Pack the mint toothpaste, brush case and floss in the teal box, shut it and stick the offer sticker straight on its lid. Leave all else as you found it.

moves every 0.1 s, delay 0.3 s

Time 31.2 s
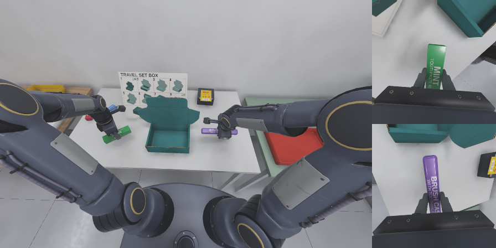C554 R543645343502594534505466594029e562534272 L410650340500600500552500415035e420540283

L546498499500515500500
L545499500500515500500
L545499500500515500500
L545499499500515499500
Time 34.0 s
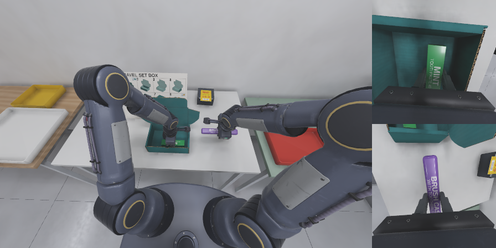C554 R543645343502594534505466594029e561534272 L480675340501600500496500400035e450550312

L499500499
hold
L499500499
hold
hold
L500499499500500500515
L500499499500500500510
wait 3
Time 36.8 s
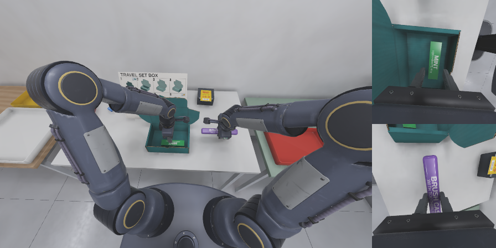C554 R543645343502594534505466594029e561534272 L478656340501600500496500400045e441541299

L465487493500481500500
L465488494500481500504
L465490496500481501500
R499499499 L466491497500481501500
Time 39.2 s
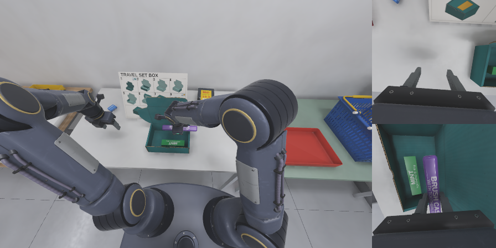C554 R489647350502594534505466594029e527542284 L398645349501599515600500495066e422539283

R489513502 L477506535505482502500
R496511502 L477508538505482502504
R500514502 L477509542505482502500
R500518502 L480509543505482503500
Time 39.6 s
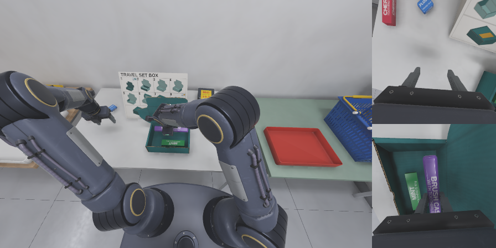C554 R477653352502594534505466594029e518548287 L388647360493597522598502522070e422543292

R499519503 L482509543505483503500
R500519503 L484509545505483502503
R500518503e493512510 L484509546505484502500
R500518503 L484510546505484502500
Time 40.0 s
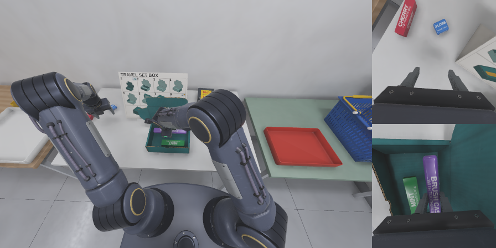C554 R476660353502594534505466594029e514552290 L378651378484596525588503547074e422553307

R499517503 L487508540504487502500
R499515502 L489507535504489502500
R499511501 L492505526503491502500
R500508500 L496503517502494501504
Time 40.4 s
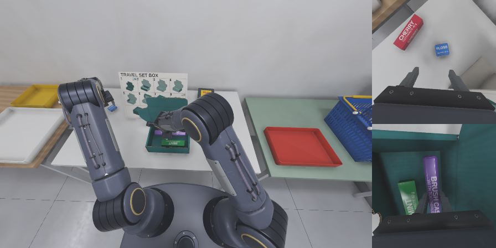C554 R475668355502594534505466594029e511557293 L371655397476594526574501567077e424568322

L498501508
L500499502501499500500
hold
L501498499501500501504
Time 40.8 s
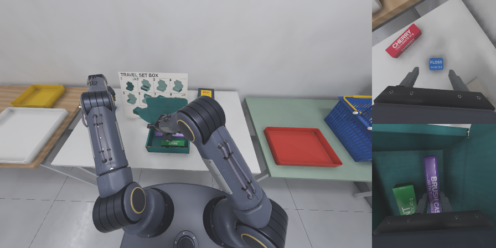C554 R475674356502594534505466594029e508560295 L368658409471592525565500576077e423583330

L501499499500500501497
L501499499500500500500
hold
L501498498
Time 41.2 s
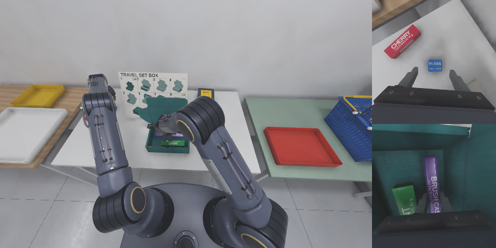C554 R475674356502594534505466594029e508561295 L367659410470592526564499577081e423584330

hold
hold
hold
hold
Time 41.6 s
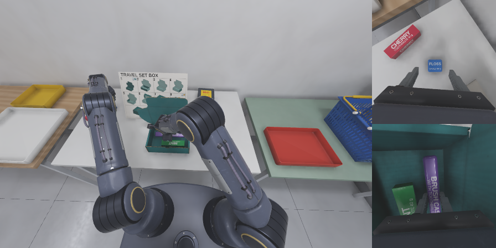C554 R475674356502594534505466594029e508561295 L367659410470592526564499577078e423584330

hold
L501498499
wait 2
R501500499
hold
R501500499501500500514 L501501499
R501500499501500500508 L501505500500499500500
R501500499500500500500 L500510501500498500503
L499514502500497500500
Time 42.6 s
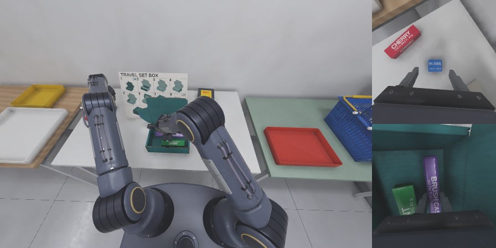C554 R475674356502594534505466594029e508561295 L367658410470592526564499577078e423584330

L498516503500497500497
L497516503500497500500
L497516503501497501495
L498516502
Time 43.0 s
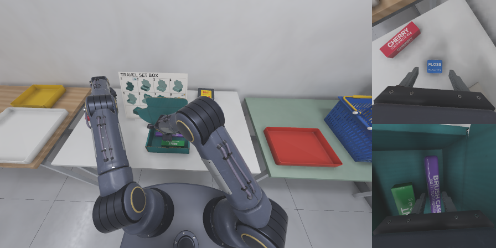C554 R475674356502594534505466594037e508561295 L367664411469592524561499579078e423588331

R501496498 L498515502500499500492
R501490495 L498513502
R500481492 L498511501
R501474490 L499507500
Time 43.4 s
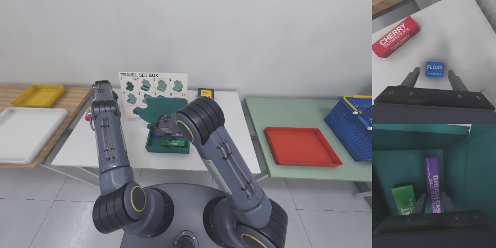C554 R475674356502594534505466594037e508561295 L365671413468592524559499581072e421596333

R503473489 L500504500
R503476490e513486492
R502480492 L501499499501500500460
R502485495 L501498498500500500460
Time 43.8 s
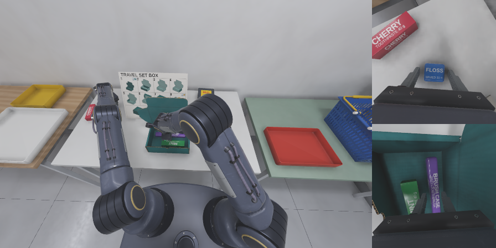C554 R475666353502594534505465594037e510556291 L364676414468592523558500581072e420603334

R501490496 L501498498500500500460
L500499498500500500460
L501499499500500500460
L501499499500500501490
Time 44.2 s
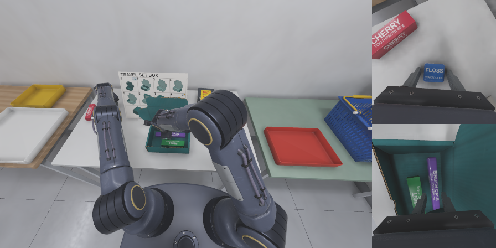C554 R476658350502594534505465594037e514550287 L364676414469592523558499581059e419603334

L501499499500500501490
L501499498500500500490
hold
hold
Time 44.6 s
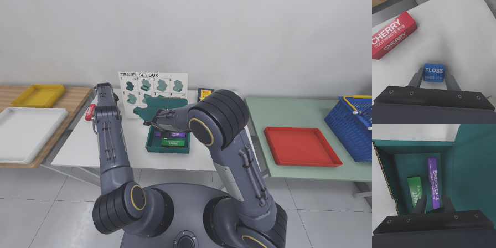C554 R476658350502594534505466594037e515550287 L364676414468592523558500581051e419604334

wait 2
R507491496 L502489496
R515482493 L503479494
R525472490 L505466489
R531469489500500501500 L508463482
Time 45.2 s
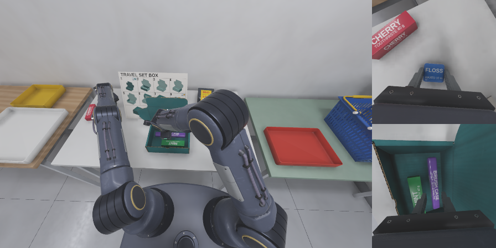C554 R476658350502594534505466594037e515550287 L364676414468592523558500581051e419604334

R532473491498500506500 L511466474500498500500e518448489
R532480493496501511503 L513473466500497500500
R531485495495502514500 L513479461500496500500
R529488495495502515500 L513484459500496500500
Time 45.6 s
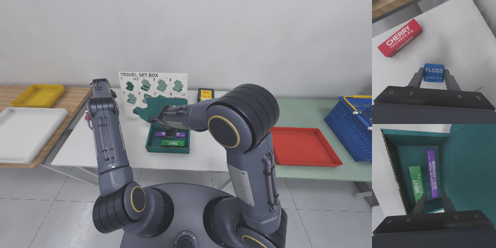C554 R485648346501594535505465594037e525542281 L366665410468592524558499581051e423588332

R529488496495502516500 L513486457500497500500
R530489497494502516503 L515488457499498500500
R528490498494502516494 L517490458499497500500
R527491499494502516500 L518492458499497500500
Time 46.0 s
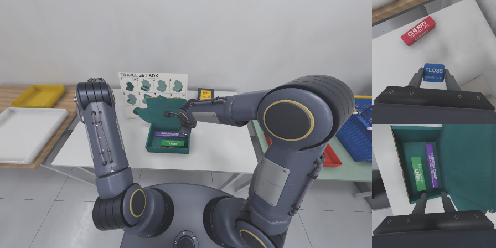C554 R497642344484594529513473595037e546537281 L371656395467592523554499584051e430568324

R525492499495502515500 L519493459500497500500
R523492500495502515500 L520494460500497500500
R519492501494502516504 L523495462499497500500
R515492502495501516500 L526496466499496500500
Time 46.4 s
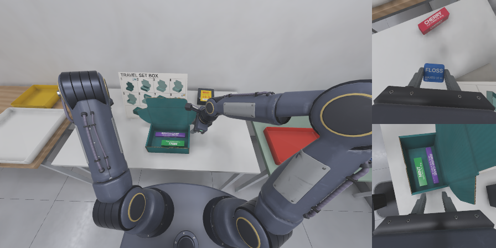C554 R509637344463590522521485597040e567537280 L377652377466592521551499586051e436553314

R512492506497497515500 L530496469500494500500
R510491511500493514500 L533495471500492499500
R510490521501491515500 L536496472499491499500
R510491528502491514497 L537498474499491499500
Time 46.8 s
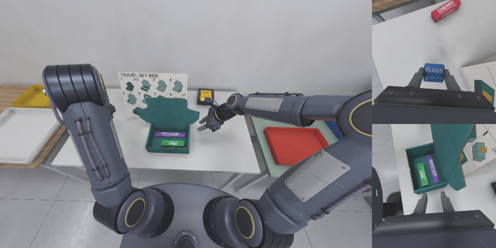C554 R517634345444581517525498597034e581541279 L387650362465592519547499588051e443544304

R508493530502492512507e517529527 L538499477499491500500
R506494526502493510500 L538499479500491500500
R504495520501495508500 L539499481500492499500
R502496514501497506500 L541499484499492499500
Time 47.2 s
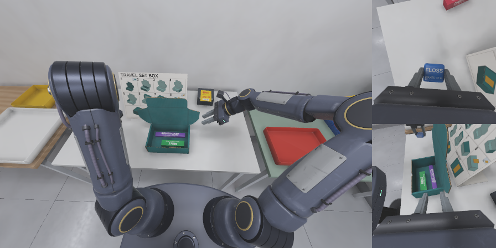C554 R521630353427568510514501599031e589549286 L401649350464592515536499593051e455539297

R500498507501498503500 L541500487499492499500
L543500490500492499500
L542503494500493499500
L544506497500493499500
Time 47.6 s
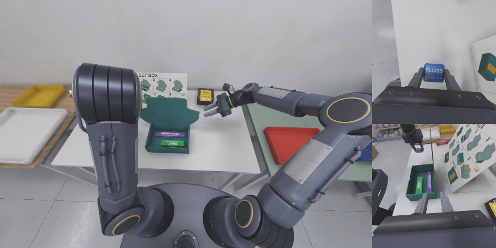C554 R523628362419558504506501600031e593558294 L418648342463592510524499597051e469538291

L543509500499494499500
L542510500500494499500
L536510501500495499500
L529509502500496499500
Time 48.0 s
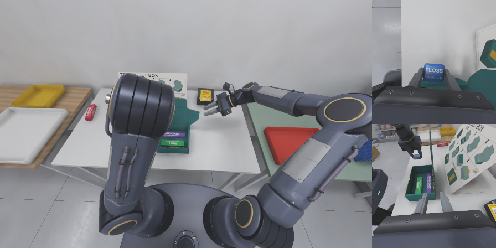C554 R523628363418557504505500600031e593558295 L436649340463593506513499599051e483541286

L517510501
L507511500
L502515499
L503518499
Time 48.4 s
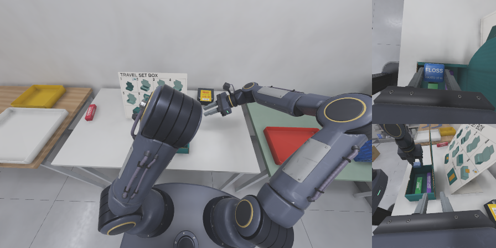C554 R523628363418557504505500600031e593558294 L452654340463593503506500600051e493546285

L503520499
L503522500500499500500
L503522500
L504522500
